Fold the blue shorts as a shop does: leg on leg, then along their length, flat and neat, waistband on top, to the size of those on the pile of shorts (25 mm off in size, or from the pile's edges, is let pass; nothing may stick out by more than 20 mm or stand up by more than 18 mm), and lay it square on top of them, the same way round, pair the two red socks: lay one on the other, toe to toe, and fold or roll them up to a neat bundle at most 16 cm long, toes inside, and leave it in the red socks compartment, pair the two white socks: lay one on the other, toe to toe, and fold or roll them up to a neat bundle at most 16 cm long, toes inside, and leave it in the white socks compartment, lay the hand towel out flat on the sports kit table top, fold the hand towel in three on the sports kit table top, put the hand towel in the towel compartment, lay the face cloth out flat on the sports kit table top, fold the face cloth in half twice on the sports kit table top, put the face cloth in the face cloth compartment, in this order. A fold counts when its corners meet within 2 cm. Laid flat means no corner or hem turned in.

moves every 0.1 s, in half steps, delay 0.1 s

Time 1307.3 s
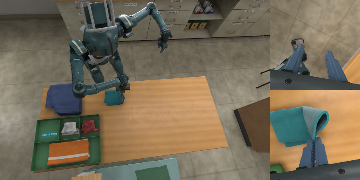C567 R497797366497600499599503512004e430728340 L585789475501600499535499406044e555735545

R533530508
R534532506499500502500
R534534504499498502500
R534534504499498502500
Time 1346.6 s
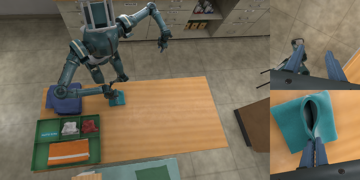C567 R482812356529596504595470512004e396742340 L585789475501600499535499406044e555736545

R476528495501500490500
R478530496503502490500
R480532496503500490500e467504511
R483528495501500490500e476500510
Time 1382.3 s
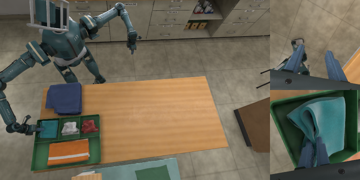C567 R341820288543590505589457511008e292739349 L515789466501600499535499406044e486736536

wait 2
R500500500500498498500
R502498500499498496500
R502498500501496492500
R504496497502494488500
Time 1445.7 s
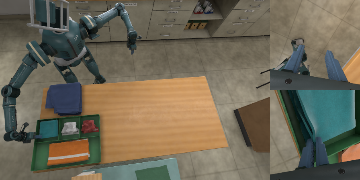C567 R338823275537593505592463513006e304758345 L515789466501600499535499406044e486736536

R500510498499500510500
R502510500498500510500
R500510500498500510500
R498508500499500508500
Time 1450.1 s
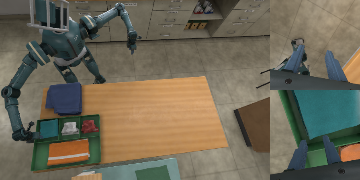C567 R340816273506600501599494514033e307755342 L515789466501600499535499406044e486736536

R509514505500498502500
R507514505501498504500
R505514503
R502516502
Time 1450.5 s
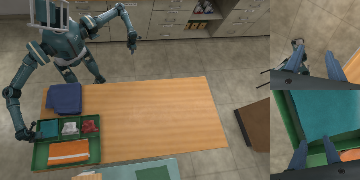C567 R342819274504600500599496516033e308756342 L515789466501600499535499406044e486736536

R498516500
R496518499
R494518499
R494514499
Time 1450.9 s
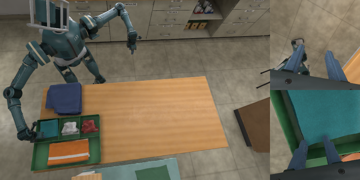C567 R341822274503600500599497516033e309757342 L515789466501600499535499406044e486736536

R496512501
R498510500
R498508500
R500506500
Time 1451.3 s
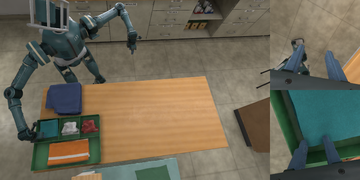C567 R341825274503600500599497516033e309758342 L515789466501600499535499406044e486736536

hold
hold
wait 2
R500504500
R500506500
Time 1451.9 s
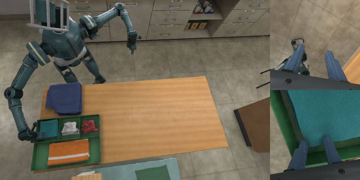C567 R341826274503600500599497516033e309758342 L515789466501600499535499406044e486736536

R500506500
R500506500
hold
hold
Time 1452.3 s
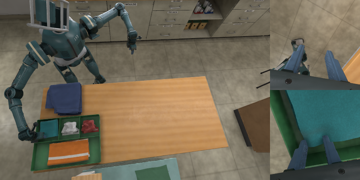C567 R341827274503600500599497516033e309759342 L515789466501600499535499406044e486736536

hold
R500506500
hold
hold
R500506500
R500508500
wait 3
R500506500500498500495
hold
hold
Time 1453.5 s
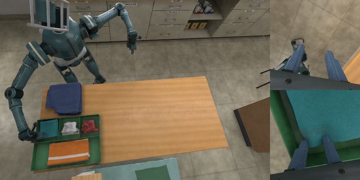C567 R341827274504600500599496516028e310759342 L515789466501600499535499406044e486736536

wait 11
R498498500500500502505
R498496500
R498490500
R500484498498500502500
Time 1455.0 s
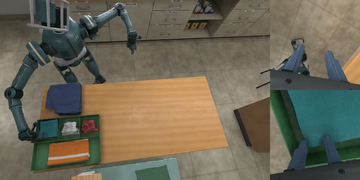C567 R341826274503600501599497517033e309759342 L515789466501600499535499406044e486736536

R500476500
R502474502
R500476500500502500500
R500478498500502498500
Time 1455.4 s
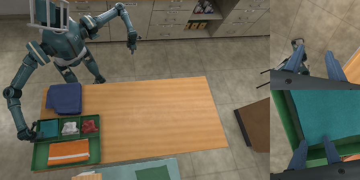C567 R341822274502600500599498517033e308757342 L515789466501600499535499406044e486736536

R498480498502502498500
R496480499502502498500
R493480497500502498500
R491478495500502498500
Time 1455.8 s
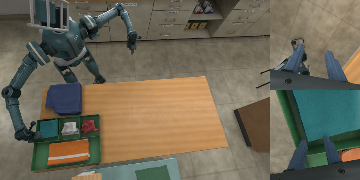C567 R340817274503600500599497515033e307755342 L515789466501600499535499406044e486736536

R489480494500502498500
R489482494500504498500
R489482494
R489484494502502498500
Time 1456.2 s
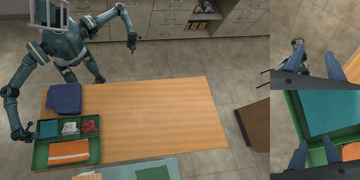C567 R338813273505600500599495513033e306753342 L515789466501600499535499406044e486736536

R491488495
R493492497
hold
hold
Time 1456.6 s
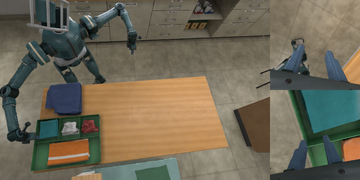C567 R336810272506600500599494512033e306752342 L515789466501600499535499406044e486736536

hold
R498480502500500500540
R497456505500500500540
R496436511500502500540
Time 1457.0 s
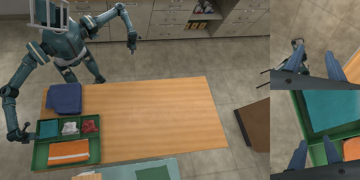C567 R336809272506600501599494512038e306752342 L515789466501600499535499406044e486736536

R496430517500502502533
R494432525
R491440534500500502500
R489446546501500504500
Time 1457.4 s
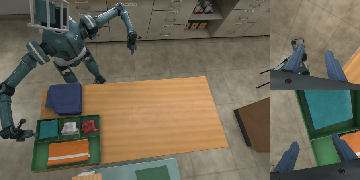C567 R335795275505600500599495511074e301747344 L515789466501600499535499406044e486736536

R488450558
R488456569501500504500
R487460575501500504500
R487468577501498504500
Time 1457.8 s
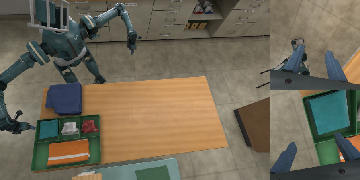C567 R332784287502600500599498511080e291738350 L515789466501600499535499406044e486736536

R485474575
R485480577
R487482577
R491484576
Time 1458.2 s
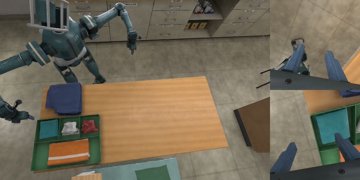C567 R329778303500600499599500512080e282723362 L515789466501600499535499406044e486736536

R492488572500502500500
R491490576e479460562
R489492578e481468563
R489492574
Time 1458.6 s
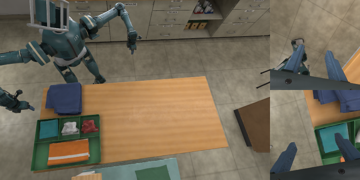C567 R328776317500600499599501511080e277712375 L515789466501600499535499406044e486736536

R489494564
R492496552
R494498539
R495500523
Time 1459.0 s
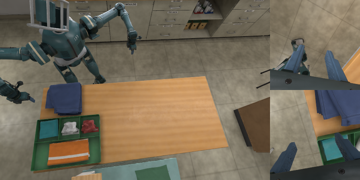C567 R326774333500600499599500511080e274706387 L515789466501600499535499406044e486736536

hold
hold
hold
hold
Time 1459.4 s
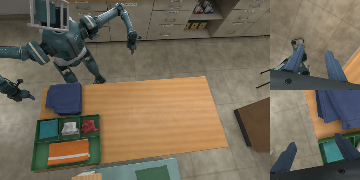C567 R325774336500600499599500511080e274705390 L515789466501600499535499406044e486736536

hold
R500498498
R498498498
hold
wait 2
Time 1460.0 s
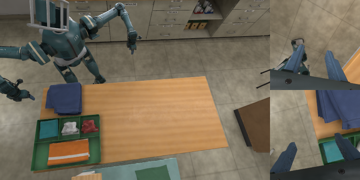C567 R325774336500600499599500511080e274705390 L515789466501600499535499406044e486736536

hold
hold
hold
hold
